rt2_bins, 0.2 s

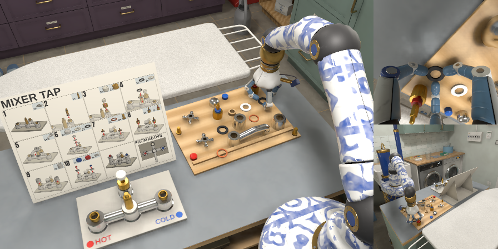R 623 -107 9, 0 0 -100, -25 97 0, 32, tips 0 -25 132, 21 12 132, -20 11 132. Base. Camera -121 432 853, 64 -22 -73, -35 -94 -3

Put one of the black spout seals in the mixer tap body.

0 128 128 129 128 128 128 224 128 128 128 128 128 128 128 128 128 128 128 128
